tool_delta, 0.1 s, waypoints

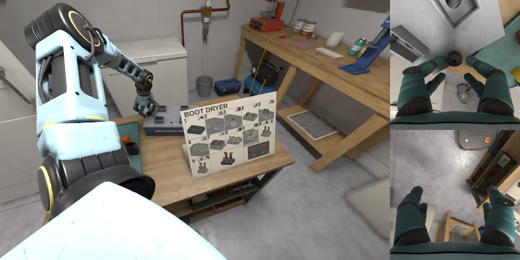R 414 290 -9, 0 100 0, -74 0 67, 112, tips 19 -66 131, 19 66 131, -19 66 131, -19 -66 131. L -264 502 589, -20 97 16, -61 0 -79, 38, tips 19 27 131, 19 -27 131, -19 -27 131, -19 26 131. Base. Head 42 48. Camera 603, 0 75 67, 100 0 0

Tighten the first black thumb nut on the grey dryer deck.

R501500500500500500500 L500500500500500500495t500496500i500504500m500504500r500497500 B501500500 E498500
